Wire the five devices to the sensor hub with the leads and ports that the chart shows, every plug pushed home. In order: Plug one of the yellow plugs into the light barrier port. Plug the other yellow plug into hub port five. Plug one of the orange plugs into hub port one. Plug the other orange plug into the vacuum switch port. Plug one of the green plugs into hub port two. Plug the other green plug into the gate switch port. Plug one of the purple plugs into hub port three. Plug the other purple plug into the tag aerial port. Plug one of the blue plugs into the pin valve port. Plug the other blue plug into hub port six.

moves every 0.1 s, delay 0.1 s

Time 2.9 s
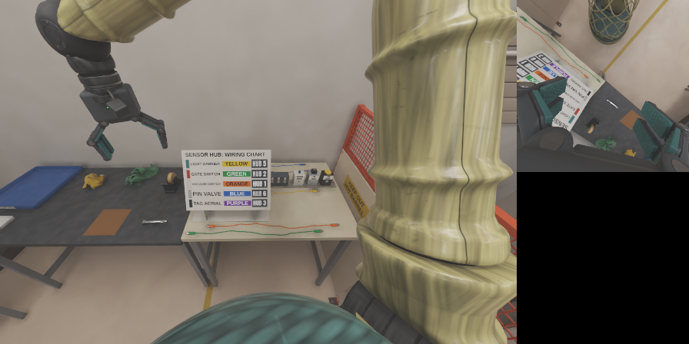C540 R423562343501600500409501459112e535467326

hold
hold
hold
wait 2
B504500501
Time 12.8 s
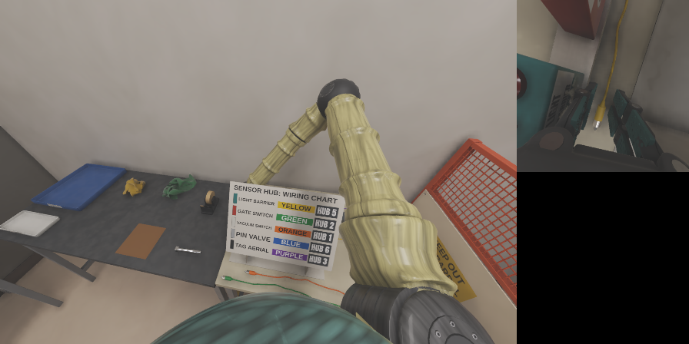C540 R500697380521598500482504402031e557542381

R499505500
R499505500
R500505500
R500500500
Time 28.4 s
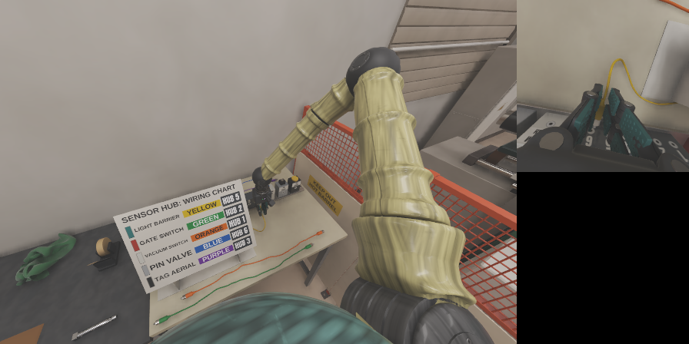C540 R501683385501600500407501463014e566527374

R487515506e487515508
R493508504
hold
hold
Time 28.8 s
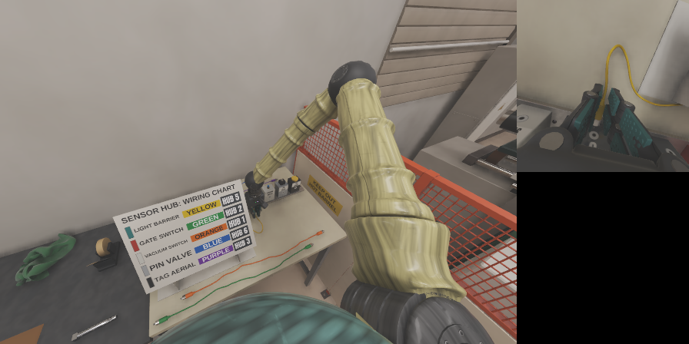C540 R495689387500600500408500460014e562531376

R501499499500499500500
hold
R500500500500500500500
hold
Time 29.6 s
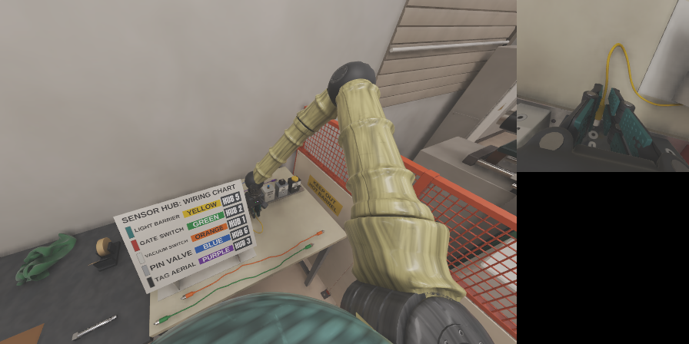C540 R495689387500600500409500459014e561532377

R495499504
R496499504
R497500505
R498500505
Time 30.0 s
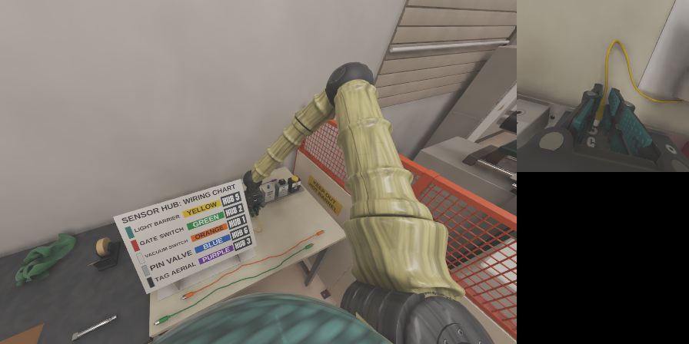C540 R493689389500600500409500459014e560532377

R498500505
R497500504
R497500504
R497499506
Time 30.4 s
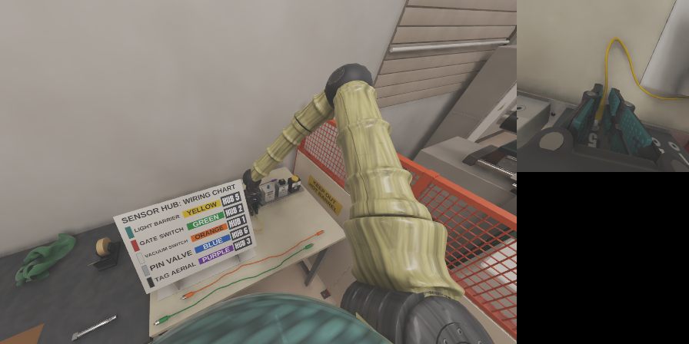C540 R492689391500600499409500460014e560533377

R496499507
R496499508
R495499509
R495499509
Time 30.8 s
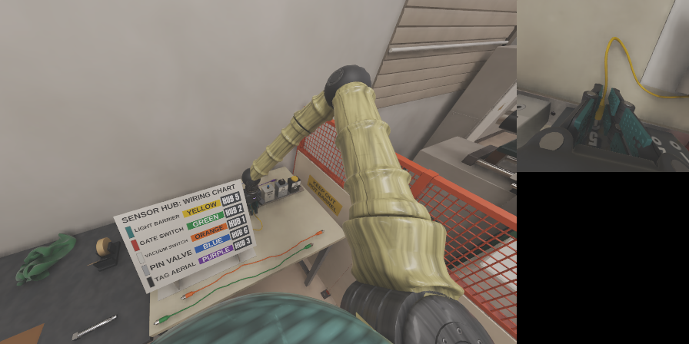C540 R492689392501600498409500460014e560534378

R499500501501500500500
hold
R499500500501500501500
hold
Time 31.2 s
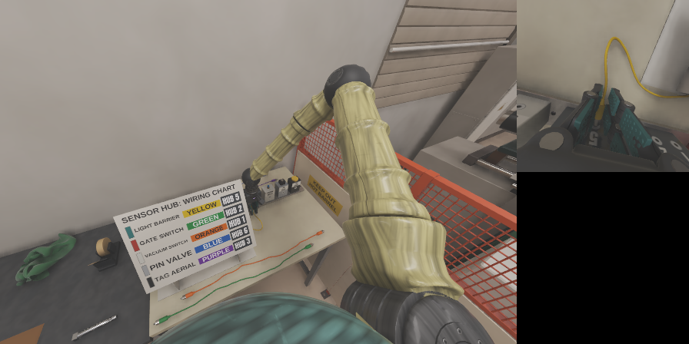C540 R492689392501600499408500460014e560533377

hold
hold
R498499501501500501500
R498499503
R497499505
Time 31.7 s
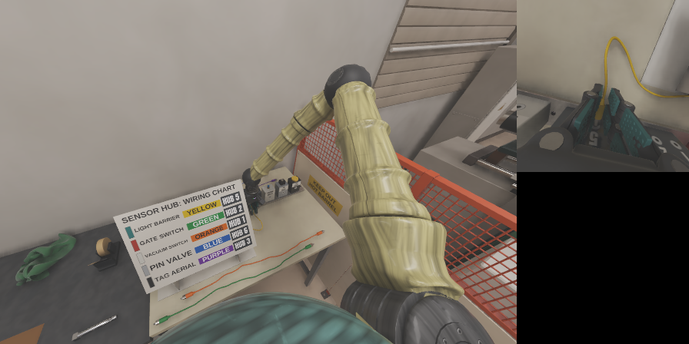C540 R492689392500600499408500460014e560533378

R496499507
R495499509502499500500
R495499510
R494499512502500501500
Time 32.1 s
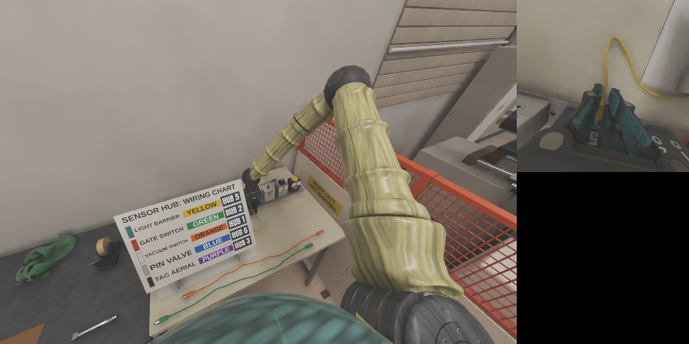C540 R491689393501600498409500459014e559534378

R494499512
R494499512
hold
hold
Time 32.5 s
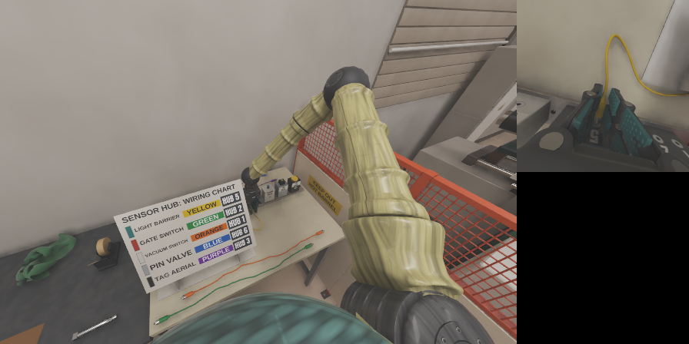C540 R491689394501600498409500459014e559534379

R496499508
R499499502
R501498496e500492497
R502497493e501492497
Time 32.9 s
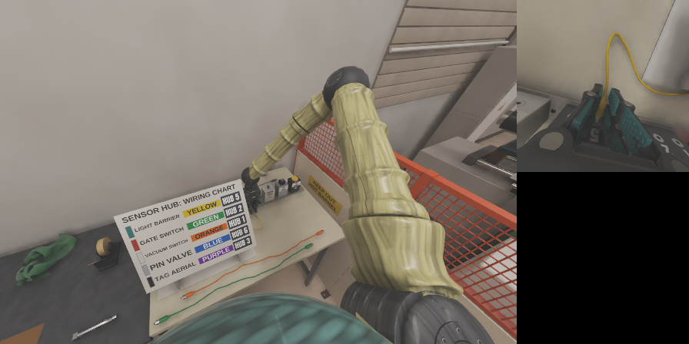C540 R491689393500600499409500460014e559533378

R503496492e502495498
Re502496499
R501497498
hold
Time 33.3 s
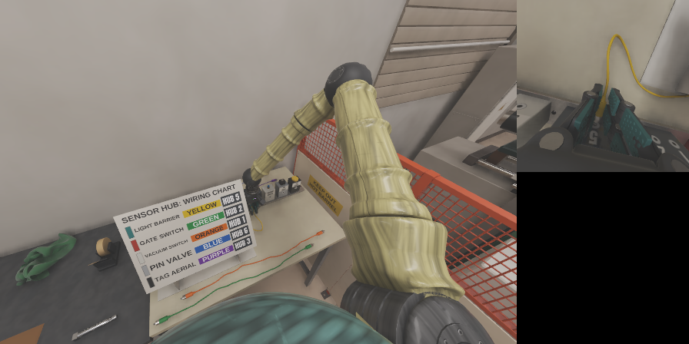C540 R492688392500600500409500459014e560532377

hold
R499500500
hold
R499499498
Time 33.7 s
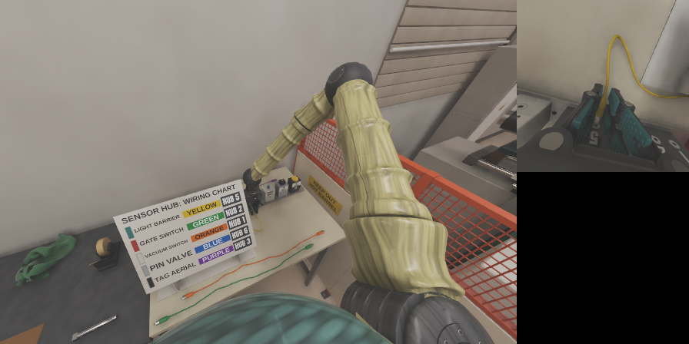C540 R492688391500600500409500459014e560532377

hold
hold
hold
R499499500
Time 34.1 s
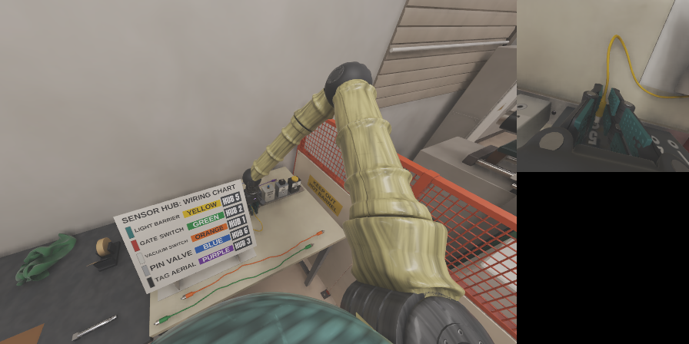C540 R492688391500600500409500459014e560532377

R498499502
R498500504
R498500505
R498500505
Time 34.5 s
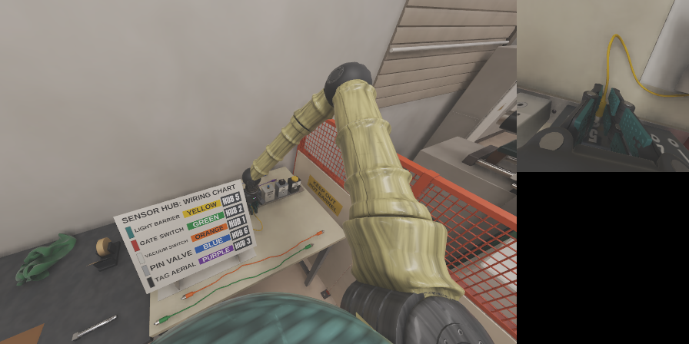C540 R492688392500600499409500459014e560532377

R497500507
R496500509
R499501501500500500500
R499501501501500500500
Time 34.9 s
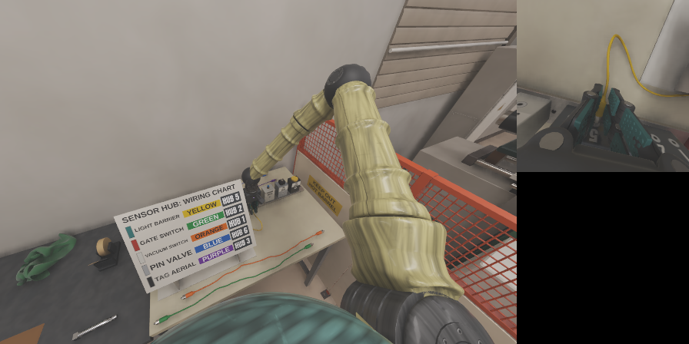C540 R491688393501600498409500459014e559533378

hold
hold
R499498500501500501500
hold
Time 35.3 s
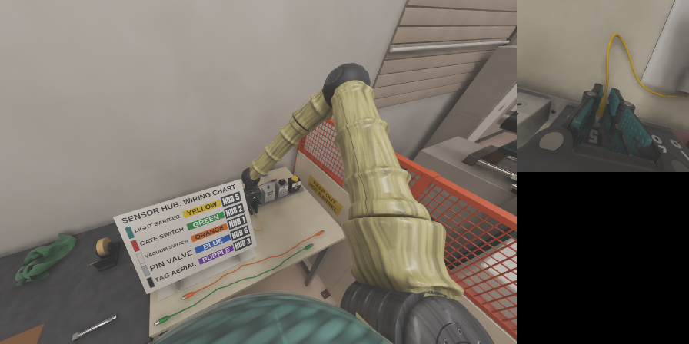C540 R492689392501600499409500459014e559533377

hold
hold
R500499500
R499500502
R498499504
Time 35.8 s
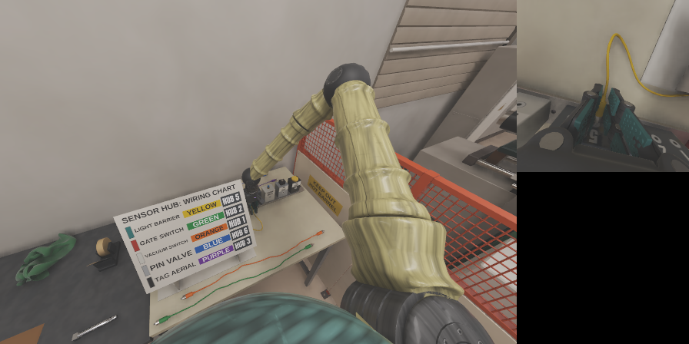C540 R492689393500600499409500459014e559533378

R497499505
R497499506
R497499507
R496499508
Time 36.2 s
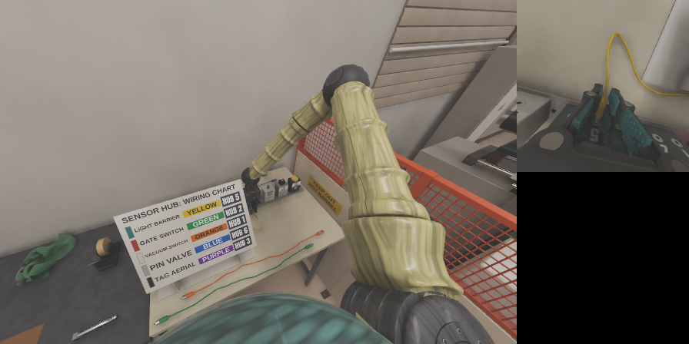C540 R491689394501600498409500459014e559533378

R496499508502501501500
R499501501500500500500
R500500499501500500500
hold
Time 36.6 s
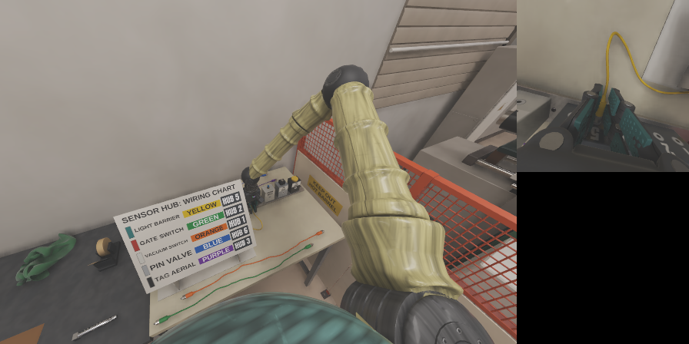C540 R491689394501600499409500460014e558533377

hold
hold
hold
R500499500
R499498501501500501500
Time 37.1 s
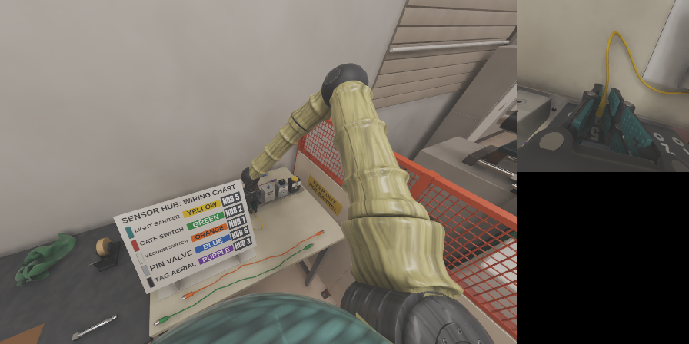C540 R491689394501600499409500460014e558533377

R498498503
R498498505
R497498506
R496499508
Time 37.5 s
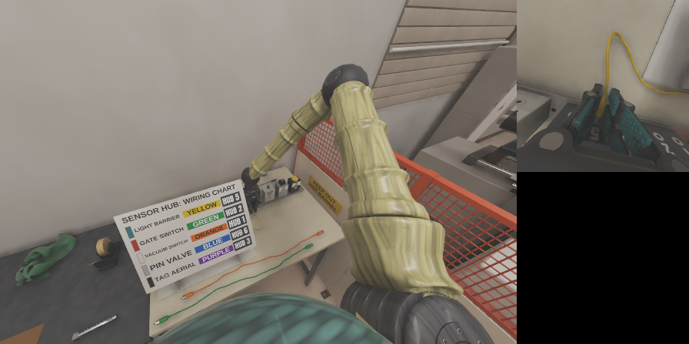C540 R491689394501600498409500460014e558533378

R496499510
R496499510
R500500501501500500500
hold
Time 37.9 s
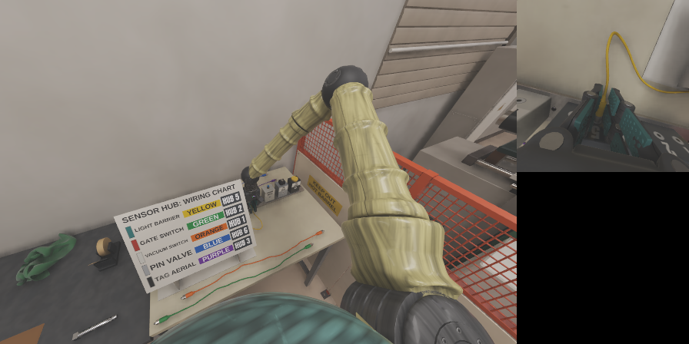C540 R491689395501600497409500459014e558534379

hold
hold
R499500501501500501500
hold
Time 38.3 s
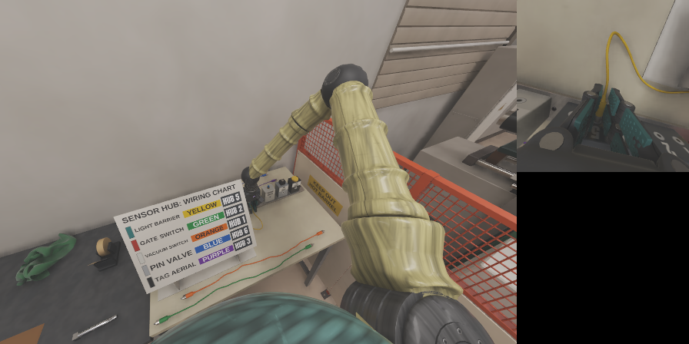C540 R491689395501600498409500459014e558533378

R499499501501500501513
hold
R500499500501500500500
hold
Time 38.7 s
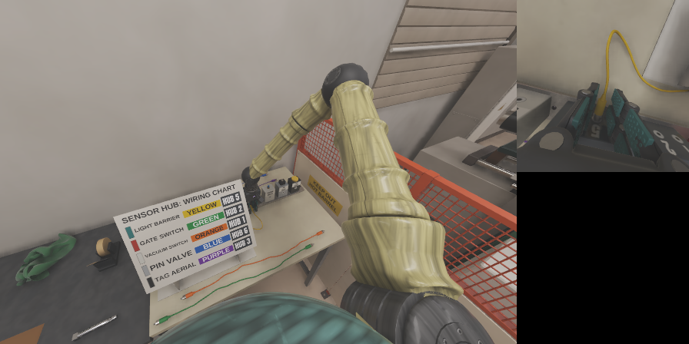C540 R491689395500600499409499459027e558532377

R500495499501500500500
R500487499
R507478496501504501500e513483492
R520472490500510500500e525477487
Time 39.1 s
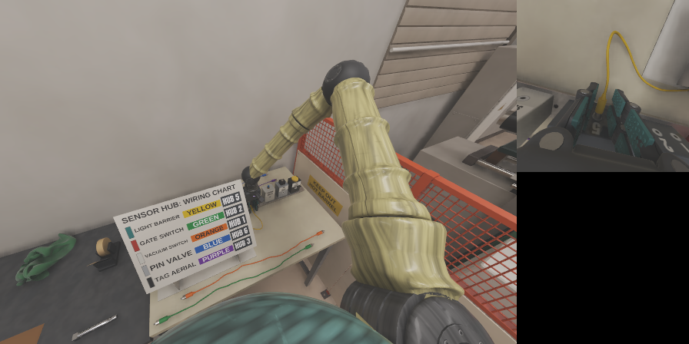C540 R491685394500600501408500460027e560528375

R533475486498517499503
R542485483496522499500
R547494483496524499503e537488487
R548499482496525500500
